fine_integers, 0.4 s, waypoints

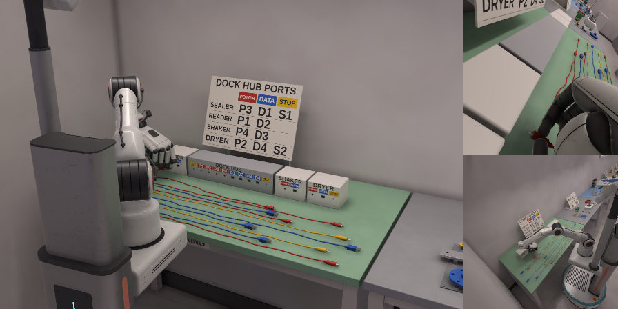R 645 244 34, 4 -1 -100, -13 -99 1, 0, tips 25 54 153, 26 80 155, 9 64 89, -14 61 79, -31 59 72. Base. Camera -1071 -776 831, 87 36 -35, 38 -93 -1
64523,24360,3356,31254,-1986,562,0,2457,5415,15329,2602,7978,15524,917,6425,8894,-1422,6072,7935,-3127,5947,7239,0,0,0

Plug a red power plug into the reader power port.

66723,24100,3222,31353,-2244,364,0,2825,7431,14319,3100,5888,14140,918,6428,8886,-1474,6050,7977,-3068,5942,7243,-8,-24,-1
